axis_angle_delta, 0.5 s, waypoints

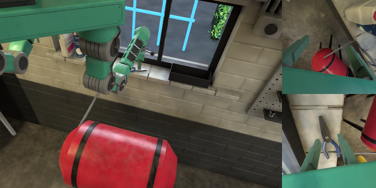R 327 -561 42, 0 0 -100, -92 40 0, 44. L 547 -57 217, 0 0 -100, 0 -100 0, 104. Base. Camera -645 -82 937, 60 -32 -73, -40 -91 7

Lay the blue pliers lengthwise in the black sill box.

right position: 1.0 0.1 -4.0; rotation: -0.21 -0.29 -0.93 1.3; gripper: 0.4
left position: 0.0 0.0 0.0
base: 0.0 0.0 0.0
